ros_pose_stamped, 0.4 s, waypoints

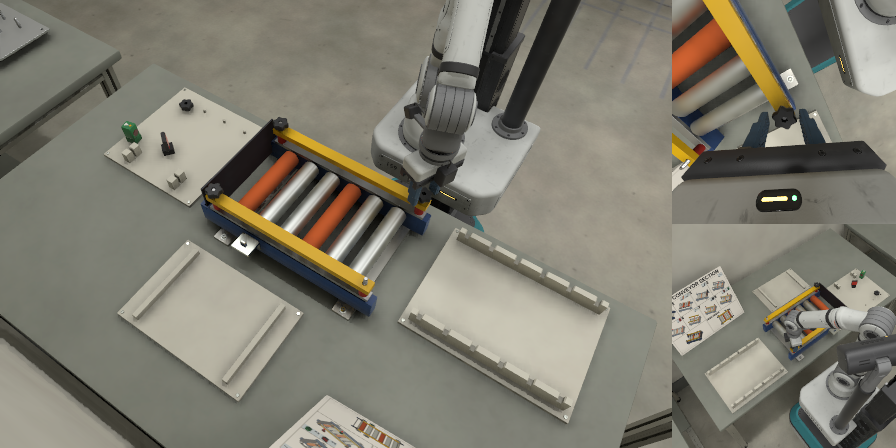R 328 101 952, 0 -1 -100, -92 39 -1, 43. Base. Camera 910 269 1722, -46 -29 -84, -56 83 2
pose: {position: {x: 0.3283, y: 0.1012, z: 0.9524}, orientation: {x: 0.551, y: -0.834, z: 0.006, w: 0.003}}
gripper: {position: 0.0430}
base: {forward: 0.0000, left: 0.0000, turn_left: 0.000}

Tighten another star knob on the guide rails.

pose: {position: {x: 0.3282, y: 0.1010, z: 0.9531}, orientation: {x: 0.875, y: -0.483, z: 0.006, w: 0.000}}
